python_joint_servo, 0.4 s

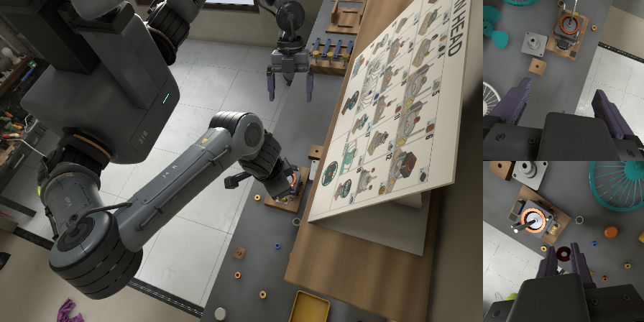R joints 118 27 -107 108 -70 20 128, 465 -78 187, 6 12 -99, 70 -71 -4, 22. L joints 128 65 -117 127 -57 25 80, 412 190 215, 9 -49 -87, -98 -17 0, 94. Torso joints 456. Base. Camera 631 -364 907, -34 40 -85, 91 36 -20
right.servo_j([2.057, 0.466, -1.875, 1.889, -1.229, 0.344, 2.237])
right.gripper.move(0.022)
left.servo_j([2.236, 1.136, -2.035, 2.220, -0.987, 0.443, 1.403])
left.gripper.move(0.094)
torso.move(0.456)
base.move(0.000, 0.000, 0.000)

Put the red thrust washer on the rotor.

right.servo_j([2.112, 0.236, -1.860, 1.835, -1.206, 0.350, 2.655])
right.gripper.move(0.000)
left.servo_j([2.235, 1.135, -2.034, 2.221, -0.984, 0.441, 1.406])
